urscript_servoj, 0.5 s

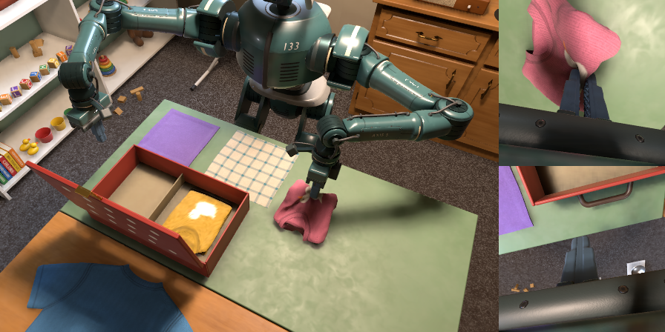R joints 115 58 -108 87 -78 90 -59, 503 -358 152, 6 1 -100, 100 -6 6, 0. L joints 93 65 -89 126 84 -87 -30, 401 246 82, 18 -1 -98, -98 2 -18, 7. Torso joints 290. Base. Camera 995 317 946, -56 -25 -79, -39 92 -1
servoj([2.0072, 1.0079, -1.8929, 1.5201, -1.3663, 1.5784, -1.0268]) # right
rq_move(255) # right
servoj([1.6243, 1.1268, -1.5530, 2.1912, 1.4745, -1.5179, -0.5235]) # left
rq_move(238) # left
set_torso([0.290])
set_base([0.000, 0.000, 0.0000])

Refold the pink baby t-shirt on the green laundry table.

servoj([2.0028, 1.0090, -1.8950, 1.5228, -1.3690, 1.5722, -1.0258]) # right
rq_move(254) # right
servoj([1.5653, 1.1981, -1.6119, 2.3273, 1.3607, -1.4499, -0.4473]) # left
rq_move(242) # left
set_torso([0.293])
set_base([0.000, 0.000, 0.0001])
